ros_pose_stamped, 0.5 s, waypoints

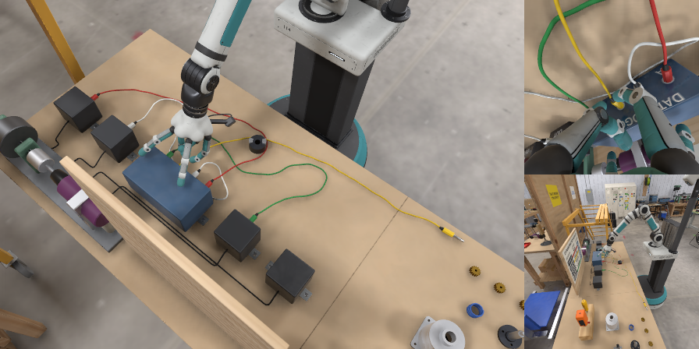R 673 -1 59, 37 0 -93, 93 -1 37, 158, tips 0 28 100, 16 -5 147, 69 95 129, -69 95 130, -15 -5 146. Base. Camera 1000 504 1008, -38 -29 -88, -63 78 1
pose: {position: {x: 0.6733, y: -0.0014, z: 0.0588}, orientation: {x: 0.696, y: 0.692, z: 0.135, w: 0.135}}
gripper: {position: 0.1581}
thumb: {thumb_x: 0.0000, thumb_y: 0.0280, thumb_z: 0.0997}
index: {index_x: 0.0156, index_y: -0.0048, index_z: 0.1469}
middle: {middle_x: 0.0687, middle_y: 0.0953, middle_z: 0.1292}
ring: {ring_x: -0.0687, ring_y: 0.0946, ring_z: 0.1295}
little: {little_x: -0.0154, little_y: -0.0050, little_z: 0.1465}
base: {forward: 0.0000, left: 0.0000, turn_left: 0.000}

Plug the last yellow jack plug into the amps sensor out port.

pose: {position: {x: 0.6131, y: 0.0561, z: 0.0818}, orientation: {x: 0.618, y: 0.762, z: 0.149, w: 0.121}}
thumb: {thumb_x: 0.0000, thumb_y: 0.0280, thumb_z: 0.0999}
index: {index_x: 0.0157, index_y: -0.0050, index_z: 0.1469}
middle: {middle_x: 0.0685, middle_y: 0.0953, middle_z: 0.1293}
ring: {ring_x: -0.0686, ring_y: 0.0945, ring_z: 0.1296}
little: {little_x: -0.0158, little_y: -0.0042, little_z: 0.1466}
